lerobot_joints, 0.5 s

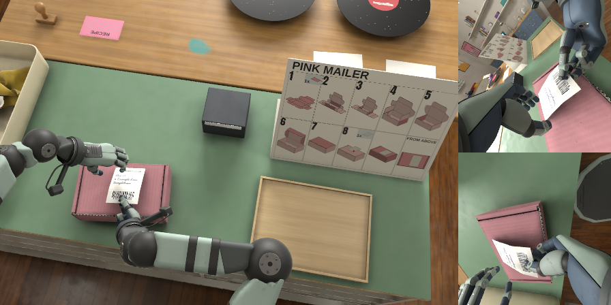R joints 100 30 92 122 67 24 154, 507 -12 113, 86 47 -19, -22 1 -98, 0, tips 12 36 105, 20 44 105, 6 45 105, -8 36 46. L joints 129 2 14 71 -30 -40 -46, 581 24 122, 0 0 -100, -25 97 0, 39, tips 12 -14 104, 18 -65 105, 3 -65 105, -10 -66 102. Torso joints 617. Base. Camera 224 -263 1100, 38 0 -92, 1 -100 1
{"right_j1.pos": 100.4, "right_j2.pos": 30.3, "right_j3.pos": 91.7, "right_j4.pos": 122.0, "right_j5.pos": 67.4, "right_j6.pos": 24.4, "right_j7.pos": 154.0, "right_grip.pos": 0, "right_thumb_x.pos": 12.3, "right_thumb_y.pos": 35.9, "right_thumb_z.pos": 104.7, "right_index_x.pos": 19.7, "right_index_y.pos": 44.3, "right_index_z.pos": 105.4, "right_middle_x.pos": 5.6, "right_middle_y.pos": 44.5, "right_middle_z.pos": 104.6, "right_ring_x.pos": -8.4, "right_ring_y.pos": 35.9, "right_ring_z.pos": 46.5, "left_j1.pos": 129.1, "left_j2.pos": 1.6, "left_j3.pos": 13.6, "left_j4.pos": 71.2, "left_j5.pos": -30.3, "left_j6.pos": -40.2, "left_j7.pos": -45.8, "left_grip.pos": 49, "left_thumb_x.pos": 12.5, "left_thumb_y.pos": -13.5, "left_thumb_z.pos": 104.3, "left_index_x.pos": 17.8, "left_index_y.pos": -65.2, "left_index_z.pos": 105.3, "left_middle_x.pos": 3.3, "left_middle_y.pos": -65.3, "left_middle_z.pos": 104.9, "left_ring_x.pos": -10.2, "left_ring_y.pos": -66.2, "left_ring_z.pos": 102.0, "t1.pos": 617.1, "forward.pos": 0.0, "left.pos": 0.0, "turn_left.pos": 0.0}

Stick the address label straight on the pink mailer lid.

{"right_j1.pos": 100.8, "right_j2.pos": 29.6, "right_j3.pos": 92.5, "right_j4.pos": 118.3, "right_j5.pos": 68.3, "right_j6.pos": 16.2, "right_j7.pos": 154.4, "right_grip.pos": 0, "right_thumb_x.pos": 12.7, "right_thumb_y.pos": 48.0, "right_thumb_z.pos": 100.2, "right_index_x.pos": 18.3, "right_index_y.pos": 39.2, "right_index_z.pos": 102.9, "right_middle_x.pos": 4.9, "right_middle_y.pos": 39.1, "right_middle_z.pos": 101.8, "right_ring_x.pos": -8.4, "right_ring_y.pos": 35.5, "right_ring_z.pos": 46.8, "left_j1.pos": 124.2, "left_j2.pos": -0.6, "left_j3.pos": 16.0, "left_j4.pos": 64.7, "left_j5.pos": -31.6, "left_j6.pos": -43.3, "left_j7.pos": -46.9, "left_grip.pos": 49, "left_thumb_x.pos": 12.6, "left_thumb_y.pos": -13.2, "left_thumb_z.pos": 104.3, "left_index_x.pos": 17.8, "left_index_y.pos": -65.0, "left_index_z.pos": 105.3, "left_middle_x.pos": 3.3, "left_middle_y.pos": -65.2, "left_middle_z.pos": 104.9, "left_ring_x.pos": -10.3, "left_ring_y.pos": -66.3, "left_ring_z.pos": 102.0, "t1.pos": 617.1, "forward.pos": 0.0, "left.pos": 0.0, "turn_left.pos": 0.0}
